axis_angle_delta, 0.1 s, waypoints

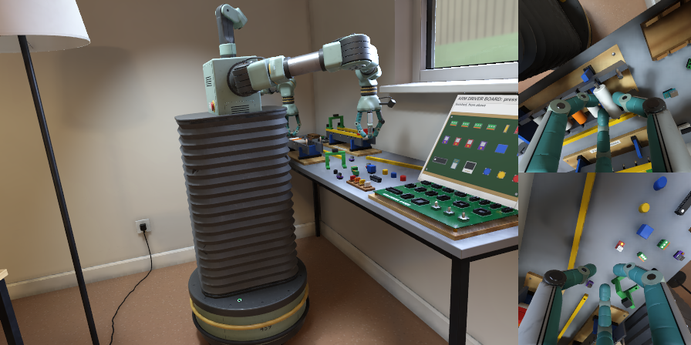R 500 -244 859, 1 0 -100, -100 1 -1, 30, tips 0 -23 147, 20 12 147, -20 12 147. L 352 240 830, 0 0 -100, 0 100 0, 20, tips 0 22 146, 13 -10 145, -13 -10 145. Base. Camera -276 -1470 1093, 24 94 -24, 96 -27 -10

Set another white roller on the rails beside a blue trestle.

right position: 0.0 0.0 0.0; gripper: 3.0; index: 0.0 0.0 0.0; middle: 0.0 0.0 0.0
left position: -0.1 -0.1 -1.2; rotation: 0.41 0.23 -0.88 0.6; gripper: 0.5; thumb: 0.0 -0.5 -0.2; index: 0.0 0.3 -0.1; middle: 0.0 0.3 -0.1
base: 0.0 0.0 0.0
